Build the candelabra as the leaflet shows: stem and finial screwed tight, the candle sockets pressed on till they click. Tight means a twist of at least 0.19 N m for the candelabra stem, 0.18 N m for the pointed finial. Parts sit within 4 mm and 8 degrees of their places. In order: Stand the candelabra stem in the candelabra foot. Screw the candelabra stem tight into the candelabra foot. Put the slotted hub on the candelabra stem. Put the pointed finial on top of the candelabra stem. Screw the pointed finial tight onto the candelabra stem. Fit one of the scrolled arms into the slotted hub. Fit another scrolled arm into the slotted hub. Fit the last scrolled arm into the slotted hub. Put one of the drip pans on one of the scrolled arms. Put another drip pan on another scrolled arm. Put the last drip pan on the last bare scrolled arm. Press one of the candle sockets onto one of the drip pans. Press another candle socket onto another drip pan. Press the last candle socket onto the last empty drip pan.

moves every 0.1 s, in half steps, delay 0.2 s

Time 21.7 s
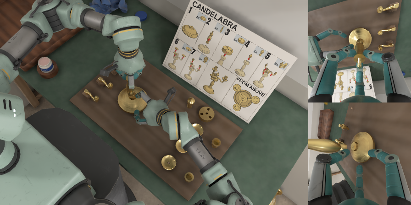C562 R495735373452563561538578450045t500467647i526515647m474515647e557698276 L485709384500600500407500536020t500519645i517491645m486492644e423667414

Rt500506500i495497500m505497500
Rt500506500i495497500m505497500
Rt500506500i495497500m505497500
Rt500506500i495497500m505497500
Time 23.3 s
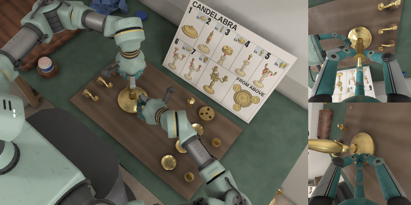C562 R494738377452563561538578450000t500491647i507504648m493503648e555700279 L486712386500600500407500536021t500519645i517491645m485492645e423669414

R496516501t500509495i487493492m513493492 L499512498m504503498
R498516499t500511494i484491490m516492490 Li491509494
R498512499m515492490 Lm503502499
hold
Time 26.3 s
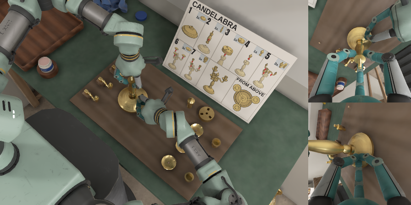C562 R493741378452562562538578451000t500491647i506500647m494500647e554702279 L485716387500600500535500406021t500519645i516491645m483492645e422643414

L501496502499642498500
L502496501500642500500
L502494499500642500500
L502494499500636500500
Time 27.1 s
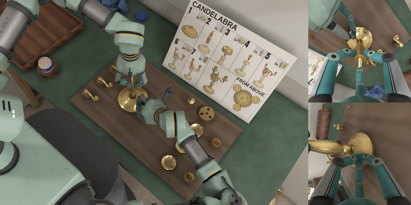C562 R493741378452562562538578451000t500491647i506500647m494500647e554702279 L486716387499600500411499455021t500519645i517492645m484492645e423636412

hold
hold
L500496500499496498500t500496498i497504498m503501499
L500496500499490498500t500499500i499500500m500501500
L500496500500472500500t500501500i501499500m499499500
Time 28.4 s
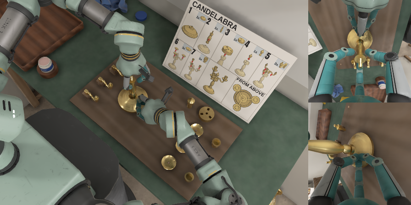C562 R493741378452562562538578451000t500491647i506500647m494500647e554702279 L486715387500600500492500400033t500525645i521489646m479488646e422640413

L497496497500362500500
L497496497500362500500m499499500
L498496499500362500500
L498496499500362500500m499500500
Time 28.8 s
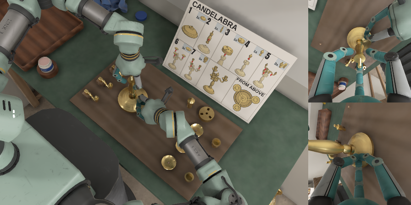C562 R493741378452562562538578451000t500491647i506500647m494500647e554702279 L486715386500600500567500426037t500527646i523487646m478487646e422643414

L498496499502362499500
L497496497500362500500e501534504
L499496498500362500500
L499496498500362500500
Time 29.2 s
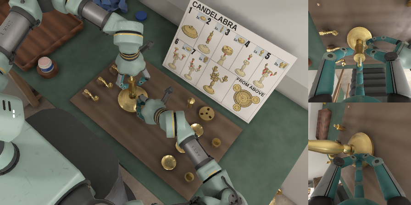C562 R493741378452562562538578451000t500491647i506500647m494500647e554702279 L485715386500600500600500499037t500527646i523487646m477487646e421648414

L500496500500362500500
L500496500500362500500
L500496500500362500500
L498496501500362500500
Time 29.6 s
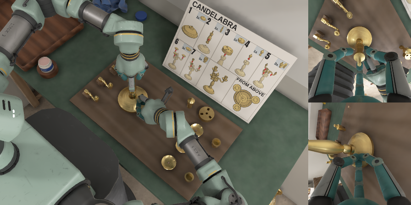C562 R493741378452562562538578451000t500491647i506500647m494500647e554702279 L486714386500600500561500579038t500527646i523487646m477487646e421653415

L498496501500362500500
L498496501500362500500
L498496501501362502500e509542495
L498496501501362502500
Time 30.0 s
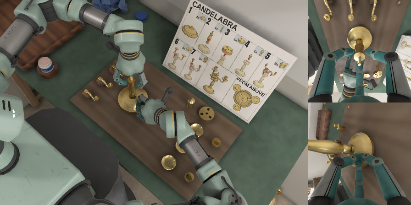C562 R493741378452562562538578451000t500491647i506500647m494500647e554702279 L486714387500600500494500600038t500527646i523487646m477487646e421659415

L498496499500362500500
L499498498500364500500
L499498498500364500500
L498496499500362500500
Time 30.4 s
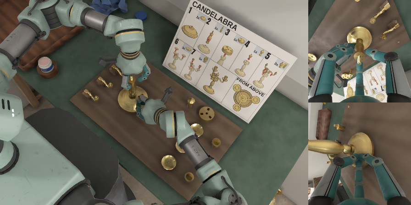C562 R493741378452562562538578451000t500491647i506500647m494500647e553702279 L486714387500600500423500564038t500527646i523487646m477487646e422666414

L498496499500370500500
L498496499500408500500
L498498501500452500500
L498498501
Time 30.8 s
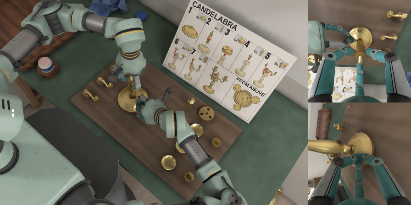C562 R493741378452562562538578451000t500491647i506500647m494500647e553702279 L486713386500600500400500495038t500527646i523487646m477487646e423671413

hold
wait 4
L498498501
hold
hold
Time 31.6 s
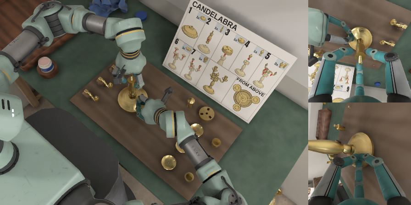C562 R493741378452562562538578451000t500491647i506500647m494500647e553702279 L486713387500600500401500488038t500527646i523487646m477487646e423672413

Lt500492500i493504500m507504500
Lt500489500i490506500m510506500
Lt500489500i490506500m510506500
Lt500500499i499500499m501500499
Lt500497497i495503496m504502496
Lt500492495i491506493m509505493
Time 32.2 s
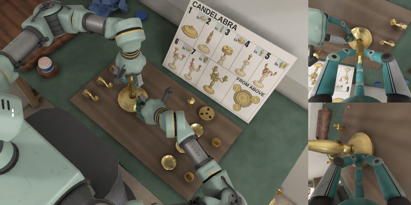C562 R493741378452562562538578451000t500491647i506500647m494500647e553702279 L485713387500600500401500488025t500521648i517490648m483490648e423672413

L500498500500524500500
L500496500500570500500t500490496i489506495m509506496
L500496500500612500500i490506495
L498496501500634500500t500490496
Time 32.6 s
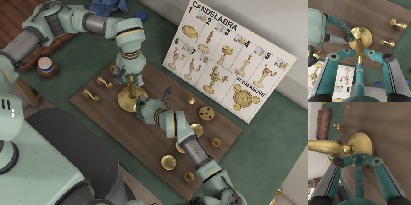C562 R493741378452562562538578451000t500491647i506500647m494500647e553702279 L486714387500600499400500495023t500521646i516491645m484491645e423671413

L498496501499642498500
L498496501499644498500
L498496501499644498500
L498496501500644500500i490508495
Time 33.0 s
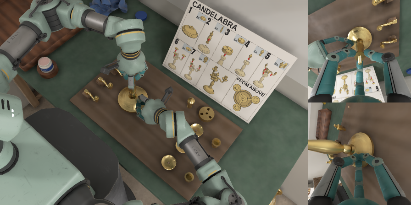C562 R493741378452562562538578451000t500491647i506500647m494500647e553702279 L486714387499600500433500574023t500520646i516490646m484491645e422664415

L499496502500644500500e499468502
L499496502500644500500
L501498502499644498500
L501498502499644498500
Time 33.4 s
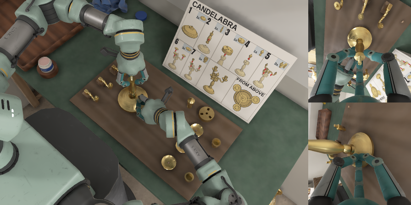C562 R493741378452562562538578451000t500491647i506500647m494500647e553702279 L486714387499600500511500599023t500520646i516490646m484491646e422657415

L500498500499644498500i490510494
L500498500500644500500
L500496500500644500500
L500496500500644500500
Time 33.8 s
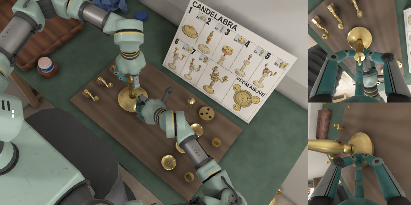C562 R493741378452562562538578451000t500491647i506500647m494500647e554702279 L486714387500600500575500566023t500520646i516489646m484490646e421651415

L500498500499644498500
L500498500499644498500
L500498500499644498500
L500498500499644498500i491511495m510506495
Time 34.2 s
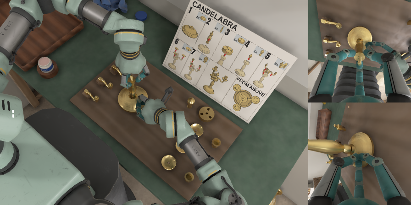C562 R493741378452562562538578451000t500491647i506500647m494500647e554702279 L485714387500600500599500487023t500520646i516489646m483490646e421646414

L499498498500644500500
L501496498500644500500
L501498498500644500500
L499498498499644498500
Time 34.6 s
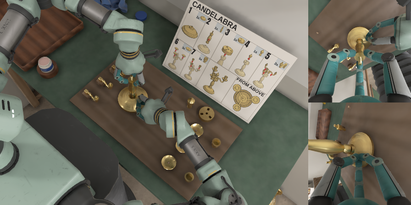C562 R493741378452562562538578451000t500491647i506500647m494500647e554702279 L485714387500600500556500417023t500520646i516490646m483491646e422641413

L499498498499644498500
L499498498500646500500
L499498498500644500500
L499498498500644500500
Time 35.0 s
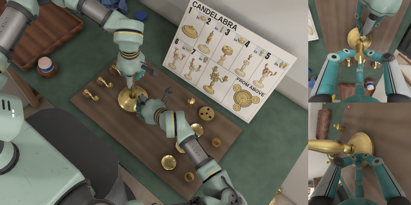C562 R493741378452562562538578451000t500491647i506500647m494500647e554702279 L486714387500600500474500403023t500520646i516490646m483491646e422637412

L499498498500618500500
L499498498500574500500i492510494m511504495
hold
hold
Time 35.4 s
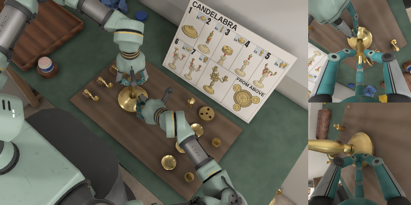C562 R493741378452562562538578451000t500491647i506500647m494500647e554702279 L486714387500600500414500450023t500520646i516491646m483491646e423634411

hold
hold
L499496498500496500500t500493497i494507496m507504496
L499496498500490500500t500498499i498503499m503501499
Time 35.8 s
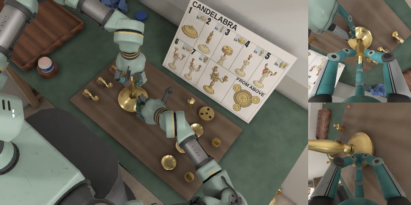C562 R493741378452562562538578451000t500491647i506500647m494500647e554702279 L486714387500600500410500457023t500521646i517491646m484491646e423634411

L499496498500474500500t500501500i501500500m499500500
L499496498500452500500t500502500i502499500m498499500
L498496499500418500500t500503500i503498500m497498500
L496498499500390500500t500504500i504497500m497498500e496524507
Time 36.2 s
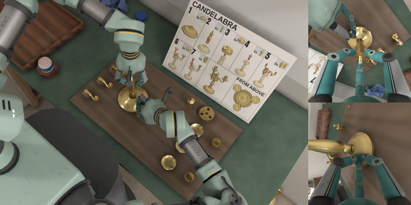C562 R493741378452562562538578451000t500491647i506500647m494500647e554702279 L486714387500600500417500445027t500523646i518491646m482490646e423634411

L494498500500370500500t500503500i503498500
L494500500500364500500t500501500i503498500m497499500
L496498501500362500500m498499500
L496498499500362500500t500501500i502498500m498499500
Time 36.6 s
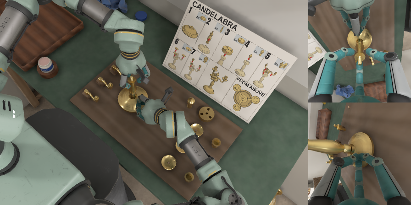C562 R493741378452562562538578451000t500491647i506500647m494500647e554702279 L486713387500600500472500404034t500526646i521488646m479488646e422638412

L496498499500362500500t500501500
L496498499500362500500
L498500499502362499500
L497498497502362499500
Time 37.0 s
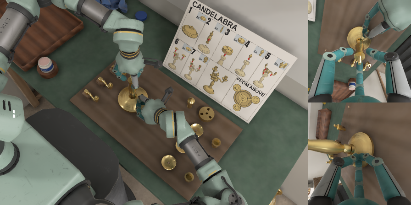C562 R493741378452562562538578451000t500491647i506500647m494500647e554702279 L485714387500600500560500420038t500527646i523487646m477487646e421641413

L497498497500362500500
L497498497500362500500
L498500499500362500500
L499500498500362500500
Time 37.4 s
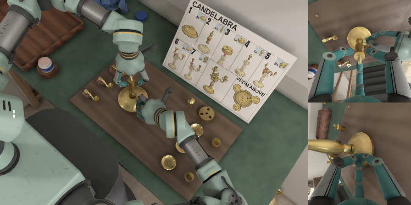C562 R493741378452562562538578451000t500491647i506500647m494500647e554702279 L485713386500600500599500489038t500527646i523487646m477487646e421645414

L499498498500362500500
L499498498500362500500e501540504
L499498498500362500500
L498498499500362500500
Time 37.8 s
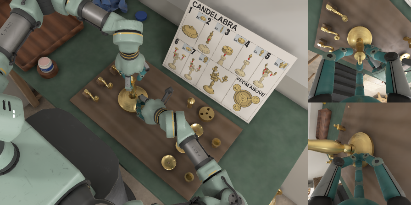C562 R493741378452562562538578451000t500491647i506500647m494500647e554702279 L485714386500600500582500557038t500527646i523487646m477487646e421651415

L498500499500362500500
L498498501500362500500
L500498500500362500500
L500498500500362500500
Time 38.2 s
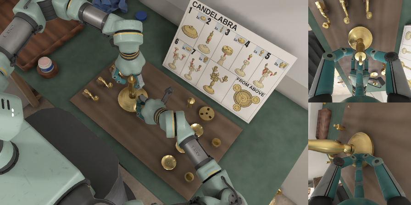C562 R493741378452562562538578451000t500491647i506500647m494500647e553702279 L485714386500600500514500599038t500527646i523487646m477487646e421657415

L500498500501364502500
L498498501501364502500
L498498499500362500500
L498498499500362500500
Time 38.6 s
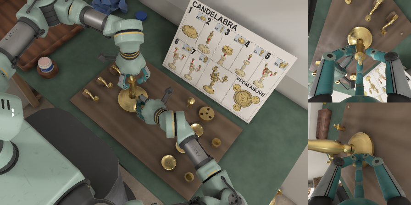C562 R493741378452562562538578451000t500491647i506500647m494500647e553702279 L485714387499600500438500578038t500527646i523487646m477487646e422663415

L498498499500362500500
L498498499500370500500
L498498499500408500500
L498498499500452500500
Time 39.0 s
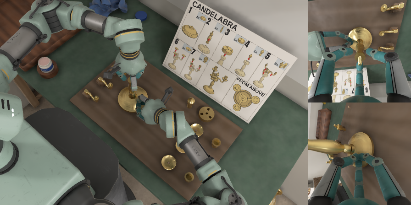C562 R493741378452562562538578451000t500491647i506500647m494500647e553702279 L485714386500600500400500509038t500527646i523487646m477487646e423670414

hold
hold
hold
Lt500496500i498501500m503501500
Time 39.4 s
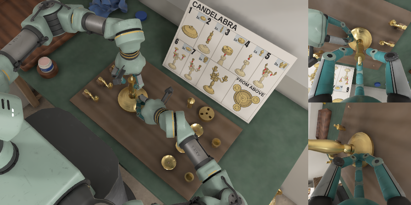C562 R493741378452562562538578451000t500491647i506500647m494500647e553702279 L485714386500600499401500487038t500527646i523487646m477487646e423671413

Lt500488500i491505500m509505500
Lm509505500
Lt500495500i490505500m509505500
Lt500498498i500500499m503502498
Lt500494496i496502496m507505495
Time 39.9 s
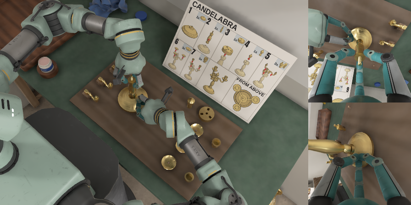C562 R493741378452562562538578451000t500491647i506500647m494500647e553702279 L485714386500600500401500488024t500519647i517490647m482489647e423671413

Lt500491495i493504494m511507493
Lt500493497i495503497m508506495
L498496499500508500500
L498496499500546500500
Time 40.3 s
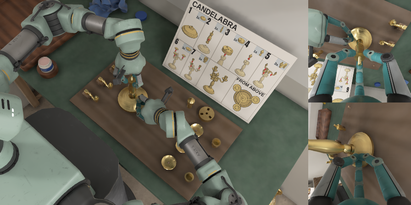C562 R493741378452562562538578451000t500491647i506500647m494500647e553702279 L485714386500600499401500488023t500519646i516491645m482489646e423671413

L498496499500592500500
L498496501500626500500
L498498501500638500500
L500498500499642498500m510505496
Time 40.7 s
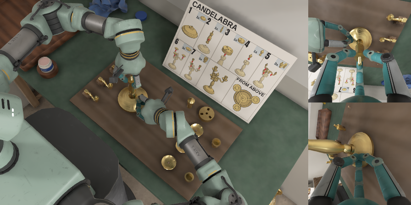C562 R493741378452562562538578451000t500491647i506500647m494500647e553702279 L485714386499600500405499530024t500519646i516490645m481490646e422667414

L500498500499642498500t500492497i494504498m511506496
L500496500500644500500t500491496i493505497m512507495
L499496498500644500500i492505496
L499498498500644500500m511507494
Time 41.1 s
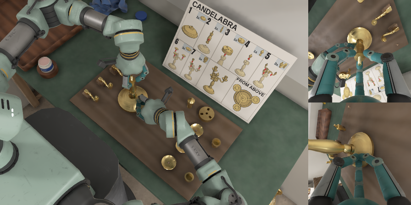C562 R493741378452562562538578451000t500491647i506500647m494500647e553702279 L485714387500600500450500586023t500519646i517491645m482490646e421660415

L499498498500644500500i492504496
L499498498500644500500t500490496
L499496498500642500500
L499496498500642500500
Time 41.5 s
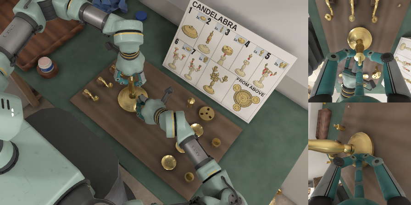C562 R493741378452562562538578451000t500491647i506500647m494500647e553702279 L485714387500600501532500595023t500519646i517491645m483490646e421653415

L498496499500642500500
L498496499500644500500
L498496499498644501500e499480498
L498496499498644501500
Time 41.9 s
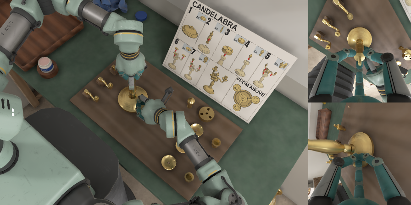C562 R493741378452562562538578451000t500491647i506500647m494500647e553702279 L485714387500600501592500539023t500519646i517491645m483490646e421647415

L498496499500644500500
L497496497500644500500
L497496497500644500500
L498498499500642500500m510508494
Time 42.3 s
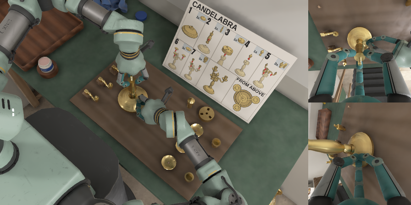C562 R493741378452562562538578451000t500491647i506500647m494500647e553702279 L486714387500600500590500456023t500519646i517491645m483490646e422643414

L498498499500642500500
L496496499500644500500
L496496499500644500500
L496496499500644500500
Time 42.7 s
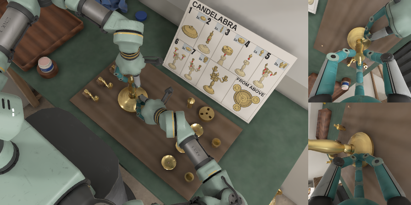C562 R493741378452562562538578451000t500491647i506500647m494500647e553702279 L486714387500600500526500404023t500519646i517490645m483489646e422639413

L498496501500644500500
L498496499500644500500
L498498499500636500500
L498498499500596500500
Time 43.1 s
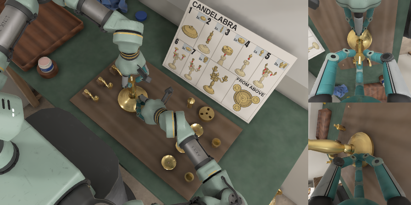C562 R493741378452562562538578451000t500491647i506500647m494500647e553702279 L485714386500600500444500417023t500519646i516490645m482490646e423635412

hold
Lt500492497i495504498m510508495
L498496501500504500500t500494497i497503499m508507496
hold
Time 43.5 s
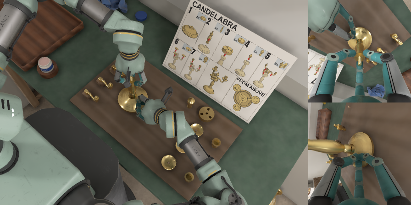C562 R493741378452562562538578451000t500491647i506500647m494500647e553702279 L485714386500600500410500456023t500519646i516490645m482490646e423634411

Lm508506496
hold
L498498499500498500500t500496498i498501499m504503498
L498498499500494500500t500499500i499500500m500501500
L498498499500482500500t500501500i501499500m499499500
